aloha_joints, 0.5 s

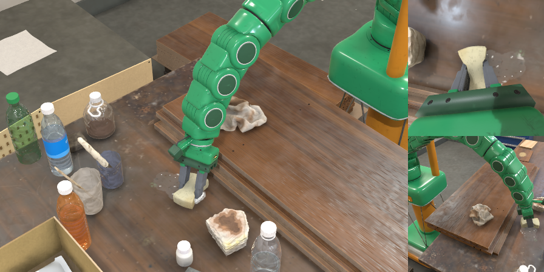R joints -73 20 -13 15 26 14 148, 36 828 18, -12 32 -94, 93 37 0, 32. Camera -768 1446 1138, 56 -47 -68, -65 -76 -2
[-1.267, 0.354, -0.223, 0.256, 0.458, 0.237, 2.584, 0.35]

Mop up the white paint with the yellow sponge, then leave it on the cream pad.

[-1.266, 0.353, -0.220, 0.260, 0.463, 0.235, 2.571, 0.50]
